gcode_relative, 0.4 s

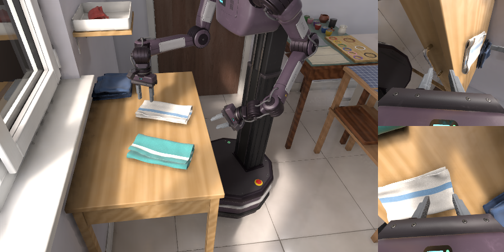R 484 -73 835, 3 9 -100, 69 -72 -4, 54. L 211 134 759, 53 -59 -61, 42 -44 79, 37. Base. Camera 707 1032 1577, -29 -72 -64, -93 37 0

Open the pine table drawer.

T1 G91 G1 X-0.1 Y0.7 Z-0.5 A0.2 B1.0 C7.7 S57.0
T2 G91 G1 X-5.6 Y-11.7 Z-38.8 A-10.2 B7.1 C6.6 S30.9
